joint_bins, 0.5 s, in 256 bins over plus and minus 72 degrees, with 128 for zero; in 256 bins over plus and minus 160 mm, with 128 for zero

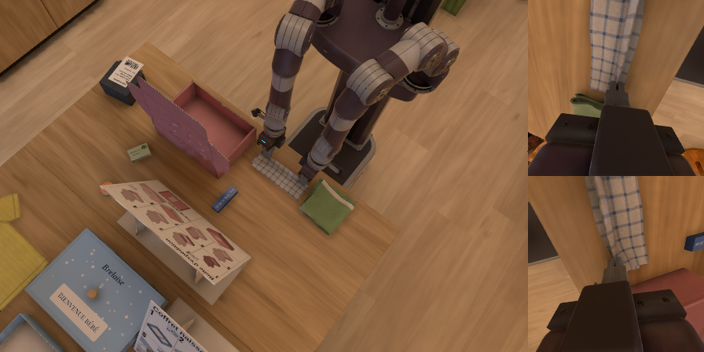R joints -17 54 24 96 0 -10 -73, 458 -71 27, 26 8 -96, 97 -1 26, 2. L joints -14 47 35 90 0 -9 -76, 457 88 27, 27 -7 -96, -96 -1 -27, 2. Torso joints 811. Base. Camera 968 264 1355, -31 -20 -93, -63 78 4

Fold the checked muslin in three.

128 128 130 129 125 122 131 0 128 128 130 129 128 122 128 0 128 128 128 128
